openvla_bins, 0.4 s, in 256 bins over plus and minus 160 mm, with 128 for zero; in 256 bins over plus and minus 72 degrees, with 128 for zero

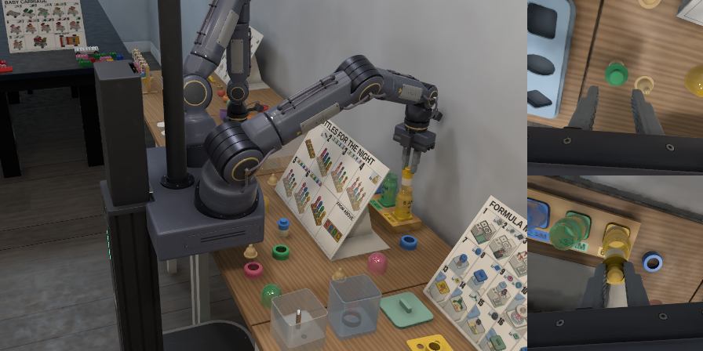R 426 -25 1681, -3 88 47, 66 37 -66, 20. L -87 -72 1900, -3 88 47, 54 41 -73, 37. Base. Camera 954, 3 -88 -47

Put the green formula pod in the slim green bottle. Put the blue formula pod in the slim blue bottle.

128 128 128 128 128 128 32 126 143 135 129 128 128 87 128 128 128
